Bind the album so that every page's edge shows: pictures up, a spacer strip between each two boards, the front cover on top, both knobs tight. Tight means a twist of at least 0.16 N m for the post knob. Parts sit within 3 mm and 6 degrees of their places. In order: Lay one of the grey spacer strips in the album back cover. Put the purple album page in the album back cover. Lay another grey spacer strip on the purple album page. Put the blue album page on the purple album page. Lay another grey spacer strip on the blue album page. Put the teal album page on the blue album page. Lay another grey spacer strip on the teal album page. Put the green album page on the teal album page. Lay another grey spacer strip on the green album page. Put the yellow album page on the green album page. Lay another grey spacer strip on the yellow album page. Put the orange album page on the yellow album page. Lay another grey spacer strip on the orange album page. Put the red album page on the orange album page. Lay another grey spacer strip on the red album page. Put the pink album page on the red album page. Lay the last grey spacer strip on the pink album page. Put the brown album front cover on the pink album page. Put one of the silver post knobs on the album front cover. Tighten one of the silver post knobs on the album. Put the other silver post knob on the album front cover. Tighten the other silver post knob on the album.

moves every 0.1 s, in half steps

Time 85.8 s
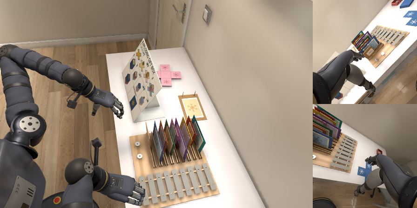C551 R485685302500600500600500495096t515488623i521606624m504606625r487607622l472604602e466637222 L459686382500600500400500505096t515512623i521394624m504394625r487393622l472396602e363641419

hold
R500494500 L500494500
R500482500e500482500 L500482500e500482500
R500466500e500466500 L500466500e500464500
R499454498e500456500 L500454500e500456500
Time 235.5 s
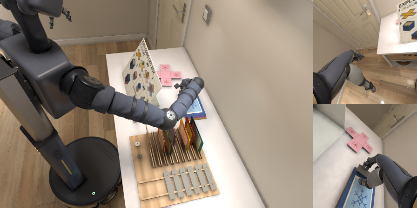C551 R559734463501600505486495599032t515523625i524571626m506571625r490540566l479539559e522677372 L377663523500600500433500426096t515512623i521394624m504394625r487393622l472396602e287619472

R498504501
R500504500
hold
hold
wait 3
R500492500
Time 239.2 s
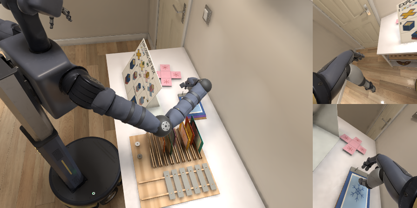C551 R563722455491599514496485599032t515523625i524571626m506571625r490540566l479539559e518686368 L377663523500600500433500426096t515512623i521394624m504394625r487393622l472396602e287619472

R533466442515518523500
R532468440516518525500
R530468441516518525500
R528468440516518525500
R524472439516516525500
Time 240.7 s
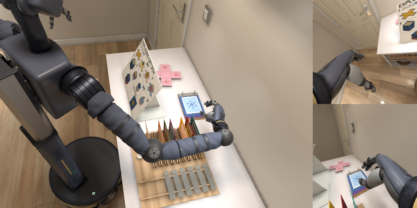C551 R576703407457560567559463571032t515523625i524571626m506571625r490540566l479539559e508684338 L377663523500600500433500426096t515512623i521394624m504394625r487393622l472396602e287619472

R502488437516516525500
R504488436516518525500
R504490436515518523500
R502492435517516522500
R500494435518516524500
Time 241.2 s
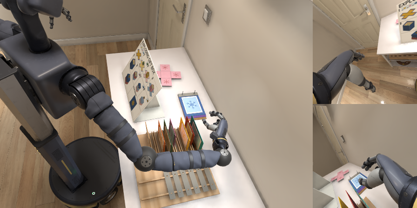C551 R577699390458540582577468555032t515523625i524571626m506571625r490540566l479539559e501686331 L377663523500600500433500426096t515512623i521394624m504394625r487393622l472396602e287619472

R500498435516518525500
R497508432516518525500
R492518429518516524500
R489528428517516522500
R489538426515518523500e470526496
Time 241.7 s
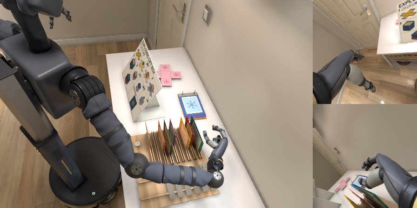C551 R576701372467518593591479537032t515523625i524571626m506571625r490540566l479539559e493690326 L377663523500600500433500426096t515512623i521394624m504394625r487393622l472396602e287619472

R487548429515518523500
R488556437515516523500
R488560460513512517500
R488562487510508512500
R491556511504504507500
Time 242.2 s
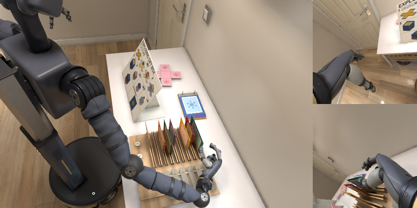C551 R573715358478501597597492522032t515523625i524571626m506571625r490540566l479539559e489696328 L377663523500600500433500426096t515512623i521394624m504394625r487393622l472396602e287619472

R491546528
R493530533500500500500
R493518533
R493510531
R492508529
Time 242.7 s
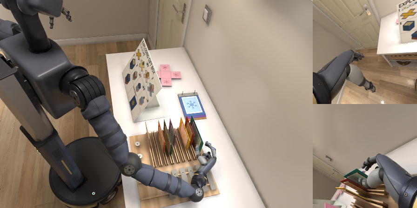C551 R571723367478500598597493522032t515523625i524571626m506571625r490540566l479539559e486701332 L377663523500600500433500426096t515512623i521394624m504394625r487393622l472396602e287619472

R494506523e484508496
R495504518
hold
hold
R500500500
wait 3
Rt500506500i500494500m500496501
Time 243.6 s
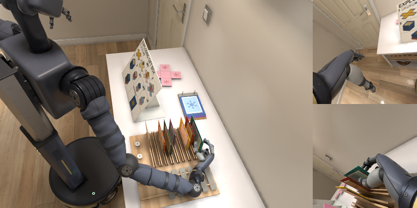C551 R570724371478500598597493522032t515523625i524571626m506571625r490540566l479539559e484703332 L377663523500600500433500426096t515512623i521394624m504394625r487393622l472396602e287619472

hold
Rt500506500i500493500m500495500
Rt500505500i500493500m500494500
Rt500504500i500493500m500494500
Rt500505500i500493500m500494500
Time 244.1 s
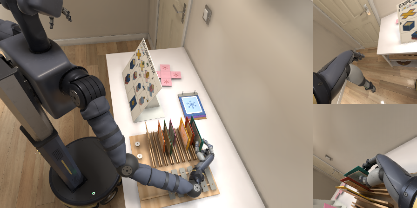C551 R570724370478500598597493522015t516532625i524560626m506562626r490540566l479539559e484703332 L377663523500600500433500426096t515512623i521394624m504394625r487393622l472396602e287619472

Rt499505500i500493500m500494500
Rt499505500i500493500m500494500
Rt500505499i500494499m500494499
Rt500506500m500494500
Rt501508497i498494497m500497498
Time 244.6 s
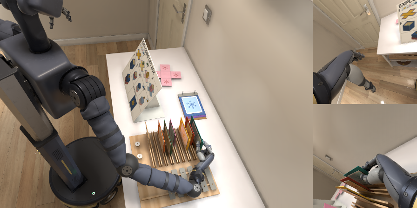C551 R570724371478500598597493522002t515537625i525553626m506554625r490540566l479539559e484703332 L377663523500600500433500426096t515512623i521394624m504394625r487393622l472396602e287619472

Rt502522491i496487495m499492495r500500497l500500498
Rt504533482i494481491m498486490
Rt505535481i494479491m498485491r500500497l500500497
Rt505535481i493479490r500500497
Rm496486492l501501498
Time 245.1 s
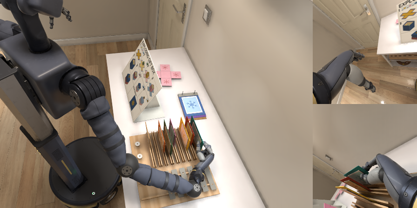C551 R570724370478500598597493522000t515539624i524551626m509552624r490540562l479539556e484703332 L377663523500600500433500426096t515512623i521394624m504394625r487393622l472396602e287619472

Rr500500497l501501498
R500496500r500500497l500501498
R500492500
R499484498t505536480r500501497l500500498
R499476498
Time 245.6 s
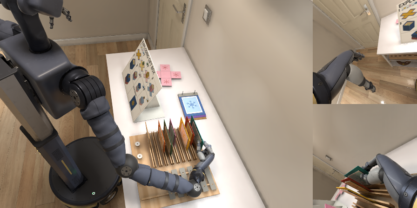C551 R570722370478500598597494522000t515539624i525551626m507552624r490540559l479541553e483702331 L377663523500600500433500426096t515512623i521394624m504394625r487393622l472396602e287619472

R500470500l500501498
R500468500
R500470500r500501499
R502468499
R502472499
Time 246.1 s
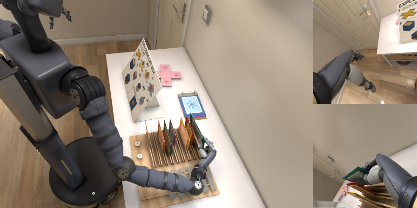C551 R570714370478500598597493522000t514539624i525550626m507553625r490542557l478542551e481701327 L377663523500600500433500426096t515512623i521394624m504394625r487393622l472396602e287619472

R502480499t506535481i493481491m498484491r500501499
R503490503501500502500
R505494509499500504500
R511498517498502509500
R519498528498502513500
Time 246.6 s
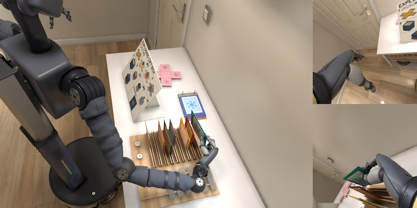C551 R572711372479500598598497521000t514539624i524551626m506553625r490543556l478542551e481700326 L377663523500600500433500426096t515512623i521394624m504394625r487393622l472396602e287619472

R526496538495502518500e517484495
R533492549494502521500
R537494554493504525500
R538496558491504528500
R535496556491504526500
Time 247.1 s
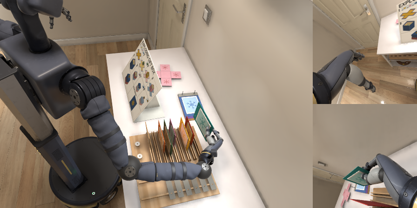C551 R580710385480501598597518519000t514539624i524551626m506553625r490543556l478542551e488695326 L377663523500600500433500426096t515512623i521394624m504394625r487393622l472396602e287619472

R532494553491504526500
R527496548491504528500
R517496545491504528500e529462493
R509498539493504525500
R501498533493504525500t508535481i494480490
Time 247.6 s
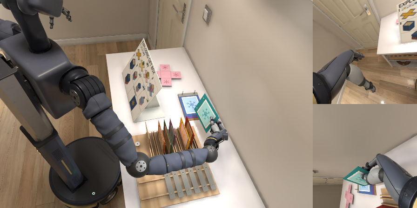C551 R587709398483504598590542514000t514539624i524551626m506553625r490543556l478542551e496687326 L377663523500600500433500426096t515512623i521394624m504394625r487393622l472396602e287619472

R498498530491504528500
R498498528491502528500
R498498528491502526500
R498496528491504526500
R497498526491504528500e529450498
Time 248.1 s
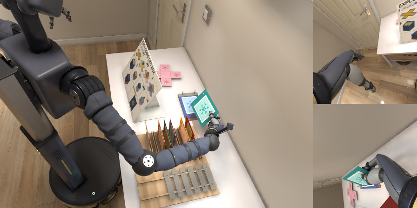C551 R586709406485507599577564507000t514539624i524551626m506553625r490543556l478542551e502676324 L377663523500600500433500426096t515512623i521394624m504394625r487393622l472396602e287619472

R497500526493502527500
R495498526493502527500
R496498528491502526500
R494498529491504526500
R495496526491504526500
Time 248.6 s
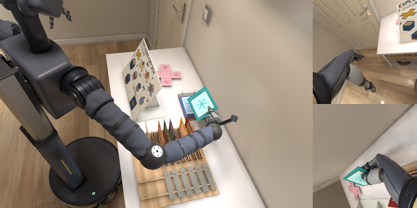C551 R585709413485510598559581500000t514539624i524551626m506553625r490543556l478542551e509667327 L377663523500600500433500426096t515512623i521394624m504394625r487393622l472396602e287619472

R495496526491502528500
R498496528493502527500
R496500528493504527500
R496500530491504526500
R495504531491502526500
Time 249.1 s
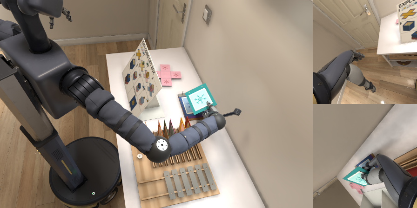C551 R584709420485514598537593493000t514539624i524551626m506553625r490543556l478542551e513667333 L377663523500600500433500426096t515512623i521394624m504394625r487393622l472396602e287619472

R495510531493502527500
R495520533493502525500m498483490
R496530535492502523500
R494538535492502523500
R492546538494504523500
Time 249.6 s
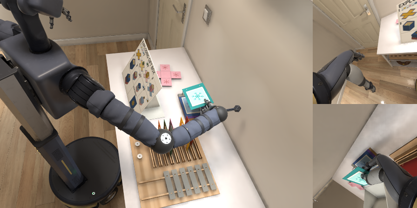C551 R583715429484517597515598486000t514539624i524551626m507553625r490543556l478542551e517673345 L377663523500600500433500426096t515512623i521394624m504394625r487393622l472396602e287619472

R492548538494504523500
R491544534495502518500
R493534527496502514500
R494522516497502509500
R496512507498500507500
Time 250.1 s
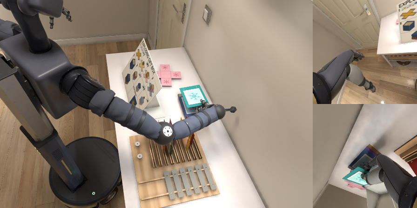C551 R581725437483518597499598481000t514539624i524551626m508553625r490543556l478542551e519679356 L377663523500600500433500426096t515512623i521394624m504394625r487393622l472396602e287619472

R499504502499500502500
hold
hold
hold
hold
R500504500
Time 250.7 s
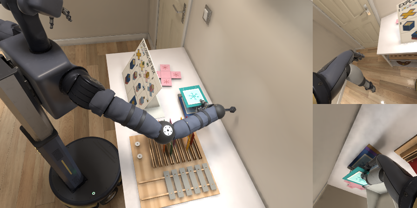C551 R581726437483519597498598481000t514539624i524551626m508553625r490543556l478542551e519679357 L377663523500600500433500426096t515512623i521394624m504394625r487393622l472396602e287619472

R502510499499502502500
R500520500498504507500t509535481m497482489
R500524500497504509500
R498522501
R500514500497502503500
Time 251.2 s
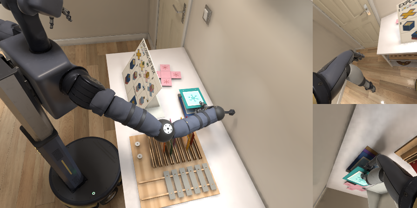C551 R581731437484520597492597479000t515539624i524551626m506553625r490543556l478542551e519680360 L377663523500600500433500426096t515512623i521394624m504394625r487393622l472396602e287619472

R500508500499502502500
hold
hold
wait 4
R499500502
hold
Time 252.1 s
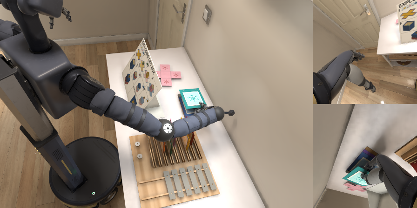C551 R581732438485520597491597478000t515539624i524551626m506553625r490543556l478542551e519681360 L377663523500600500433500426096t515512623i521394624m504394625r487393622l472396602e287619472

hold
R498500501
hold
R500502500
R500504500
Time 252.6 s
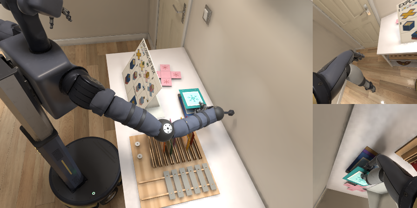C551 R581732438485520597491597478000t515539624i524551626m506553625r490543556l478542551e519681360 L377663523500600500433500426096t515512623i521394624m504394625r487393622l472396602e287619472

R500504500
R499504498
R499506498
R500506500
R500504500
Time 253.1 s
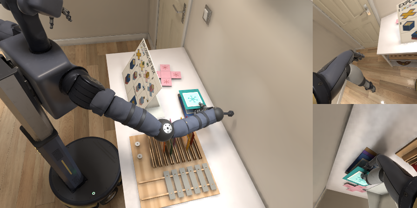C551 R581734438485520597491597478000t515539624i524551626m506553625r490543556l478542551e519681361 L377663523500600500433500426096t515512623i521394624m504394625r487393622l472396602e287619472

R498504501
R498504501
R500504500
hold
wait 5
R500500500498500501500
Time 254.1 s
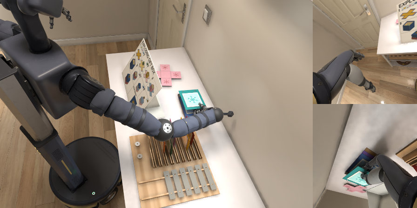C551 R581735438485520597491597478000t515539624i524551626m506553625r490543556l478542551e519682361 L377663523500600500433500426096t515512623i521394624m504394625r487393622l472396602e287619472

R500502500496500499500
R500502500493500498500
R501502502493500498500
R501502502493500498500
R499502502491500498500
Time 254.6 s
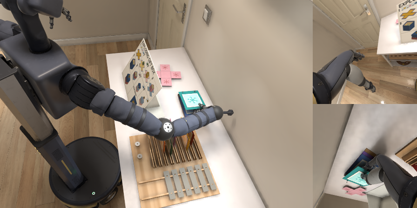C551 R581735438485526596493596473000t515539624i524551626m506553625r490543556l478542551e519681362 L377663523500600500433500426096t515512623i521394624m504394625r487393622l472396602e287619472

R498502501491500498500i494481491
R501502502492500500500
R501502502494500500500
R501500502496500499500
R500500500
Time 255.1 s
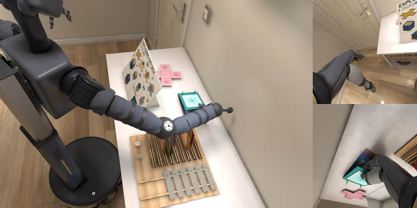C551 R581736438485532594493594467000t515539624i525551626m506553625r490543556l478542551e520680363 L377663523500600500433500426096t515512623i521394624m504394625r487393622l472396602e287619472

hold
hold
hold
Rt506527488i494486494m499486492
Rt502510497i498495498m499495498
Rt500499500i501500500m501501500
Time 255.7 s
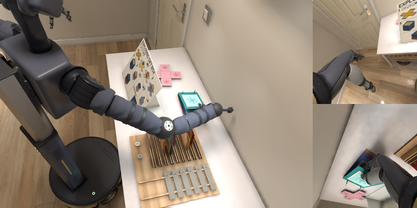C551 R581736438485532594493594467000t514538624i523552626m504553625r490543556l478542551e520680363 L377663523500600500433500426096t515512623i521394624m504394625r487393622l472396602e287619472

Rt501498500i502501500m503502500
Rt501497500i502505501m501503500
Rt501497500i501505500m501504500
Rt501494500i500511500m501507500r500500503l500499501
Rt500497500i499508499r500499504l500498505
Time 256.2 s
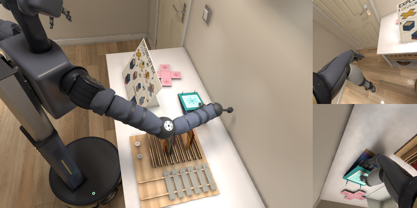C551 R581736438485532594493594467013t515532624i525560626m507560625r490542557l478541552e520680363 L377663523500600500433500426096t515512623i521394624m504394625r487393622l472396602e287619472

Ri498504499m500504500r500498507l500499504
Rr500499504l500499503
Rr500500504l500500502
Rr500500502
R500500500498500501500r500500502l501500502
R500502500496500499500r500500502
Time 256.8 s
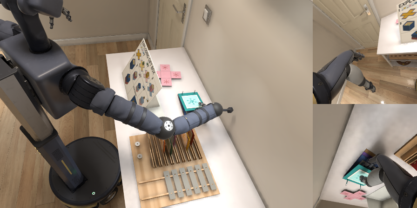C551 R581736438485533593493594466016t515532624i524562625m506563625r490541564l478540557e520680363 L377663523500600500433500426096t515512623i521394624m504394625r487393622l472396602e287619472

R499502498496500499500l500500502
R499500498491500498500r500499501
R501500496485500498500l500500501
R502502491480500497500l501499501
R502502487480500496500
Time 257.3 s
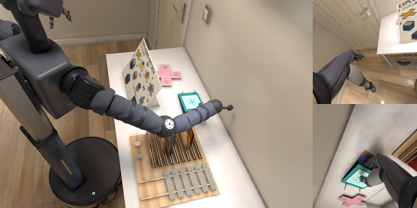C551 R581737437486543589495590456016t515532624i524562625m506563625r490540566l479539559e521678363 L377663523500600500433500426096t515512623i521394624m504394625r487393622l472396602e287619472

R502502485478500496500e506482500
R502502485478500496500
R503502482478500496500
R503498480479500498500
R504480478480500497500
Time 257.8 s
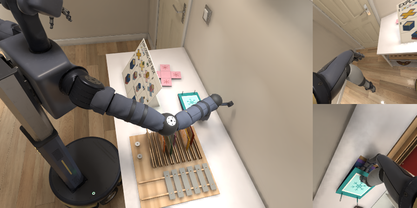C551 R582738432488560579498580439016t515532624i524562625m506563625r490540566l479539560e522674364 L377663523500600500433500426096t515512623i521394624m504394625r487393622l472396602e287619472

R506462477482500497500
R505452482482500497500m500499500
R501452489485500498500
R499466496489500499500
R501480498493500498500
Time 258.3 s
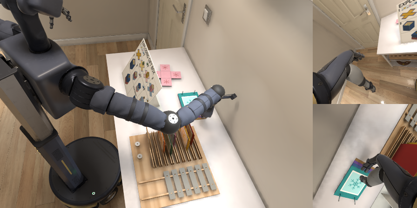C551 R582728428489571570499570429015t515532624i524562625m506562625r490540566l479539560e524669363 L377663523500600500433500426096t515512623i521394624m504394625r487393622l472396602e287619472

R502490499
R500496500498500501500
hold
hold
hold
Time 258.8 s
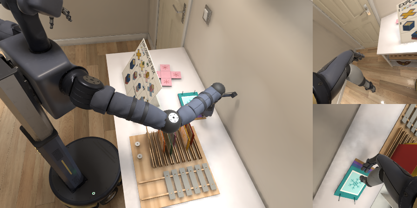C551 R583727428490572568499569427015t515532624i524562625m506562625r490540566l479539560e525668363 L377663523500600500433500426096t515512623i521394624m504394625r487393622l472396602e287619472

Re497510503
Re493522506
Re490530509
Re489534514
Re490534515
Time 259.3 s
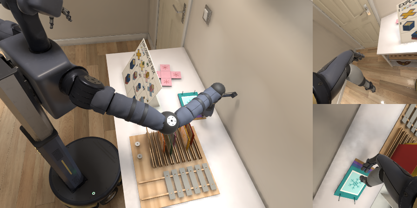C551 R583727427489572569499569427015t515532624i524562625m506562625r490540566l479539560e523674365 L377663523500600500433500426096t515512623i521394624m504394625r487393622l472396602e287619472

Re488532516
Re487532520
Re488530522
Re488530524
Re487528527
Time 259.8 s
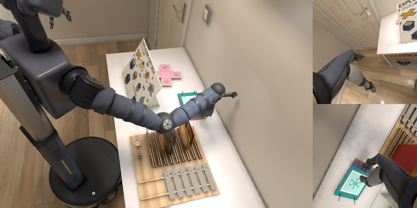C551 R583727427489572569499569427015t515532624i524562625m506562625r490540566l479539560e520682371 L377663523500600500433500426096t515512623i521394624m504394625r487393622l472396602e287619472

Re488524524
hold
hold
hold
R502498493499498498500t500493500i500507500m500507500
